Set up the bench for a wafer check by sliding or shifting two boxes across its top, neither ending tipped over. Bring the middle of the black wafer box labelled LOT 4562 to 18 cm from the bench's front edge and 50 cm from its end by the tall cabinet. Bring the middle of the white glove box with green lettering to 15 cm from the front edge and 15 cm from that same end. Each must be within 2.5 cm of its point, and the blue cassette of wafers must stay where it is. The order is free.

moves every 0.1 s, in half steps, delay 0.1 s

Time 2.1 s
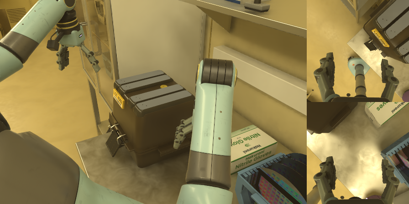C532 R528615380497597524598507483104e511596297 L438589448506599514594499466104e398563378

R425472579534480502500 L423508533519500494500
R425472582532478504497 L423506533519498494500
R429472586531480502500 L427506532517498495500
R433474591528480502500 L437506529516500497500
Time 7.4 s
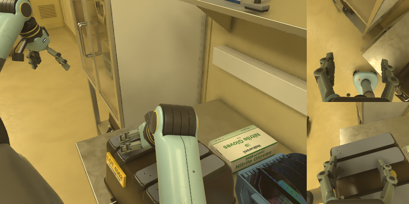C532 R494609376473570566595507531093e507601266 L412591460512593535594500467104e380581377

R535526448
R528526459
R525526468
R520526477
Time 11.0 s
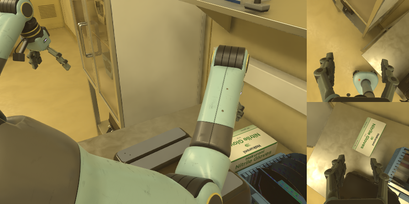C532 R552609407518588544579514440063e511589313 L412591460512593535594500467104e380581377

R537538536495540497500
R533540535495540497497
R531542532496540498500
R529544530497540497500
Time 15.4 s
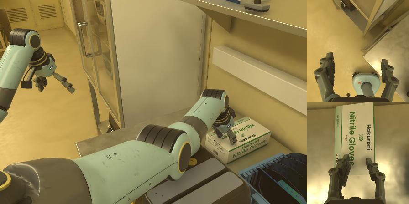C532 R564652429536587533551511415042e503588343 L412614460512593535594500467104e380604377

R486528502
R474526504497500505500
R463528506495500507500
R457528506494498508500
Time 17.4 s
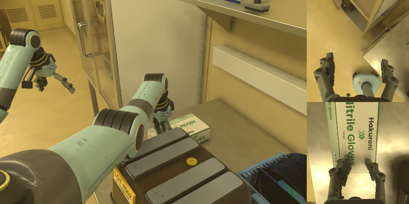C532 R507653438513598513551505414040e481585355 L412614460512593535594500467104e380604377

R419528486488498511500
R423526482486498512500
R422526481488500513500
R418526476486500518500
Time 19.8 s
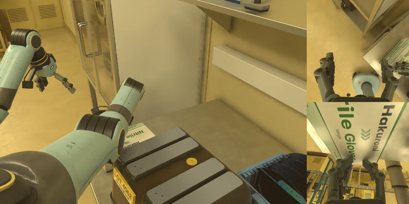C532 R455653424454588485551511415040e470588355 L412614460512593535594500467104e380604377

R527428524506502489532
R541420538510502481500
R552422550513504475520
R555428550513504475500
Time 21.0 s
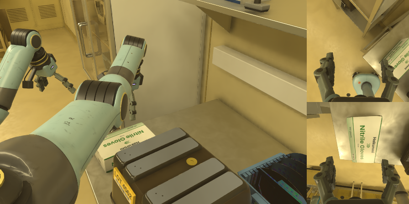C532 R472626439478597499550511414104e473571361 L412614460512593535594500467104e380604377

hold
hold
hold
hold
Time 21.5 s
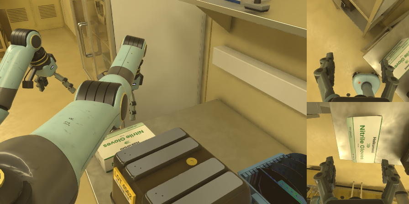C532 R472626439478597499550511414104e473571361 L412614460512593535594500467104e380604377

done
